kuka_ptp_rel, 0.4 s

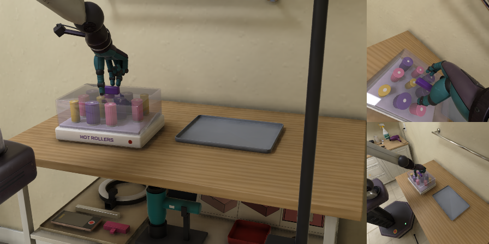R joints -11 11 -36 117 51 27 -65, 491 -108 146, 2 0 -100, 100 2 2, 75, tips 14 2 125, 24 92 127, 6 91 126, -10 40 66, -21 39 59. Torso joints 596. Base. Camera -653 -699 488, 90 29 -34, 30 -95 -2

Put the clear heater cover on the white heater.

PTP_REL {A1 -0.42, A2 -5.44, A3 -4.10, A4 -6.26, A5 -12.97, A6 9.24, A7 9.94}
GRIP(96.0)
SET_thumb({thumb_x -0.3, thumb_y 1.3, thumb_z 0.2})
SET_index({index_x 0.4, index_y 2.3, index_z -1.8})
SET_middle({middle_x -0.5, middle_y 3.1, middle_z -0.7})
